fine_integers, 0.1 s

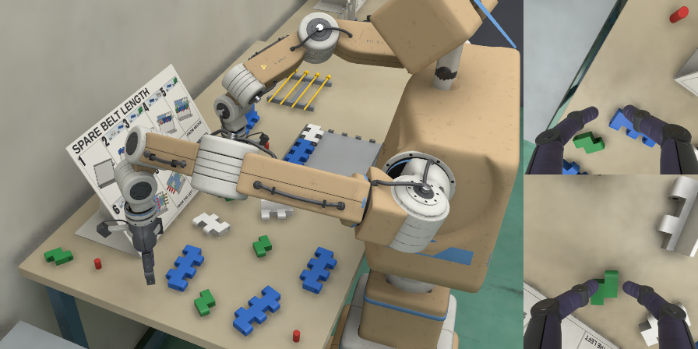R 469 -78 900, 0 0 -100, -58 81 0, 29, tips 0 -23 146, 0 22 146. L 513 281 936, 0 0 -100, 50 -86 0, 29, tips 0 23 146, 0 -23 146. Base. Camera 20 990 1830, 26 -75 -61, -94 -33 0
46852,-7780,90018,-9582,29863,14,2889,0,-2299,14594,0,2250,14629,51344,28150,93577,-30314,-8168,-5,2945,0,2315,14578,0,-2290,14647,0,0,0

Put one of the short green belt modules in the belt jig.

46841,-7865,90052,-9576,29867,0,2938,0,-2297,14598,0,2320,14610,51289,28065,93606,-30312,-8165,-24,2976,0,2341,14585,0,-2329,14657,11,-4,-1
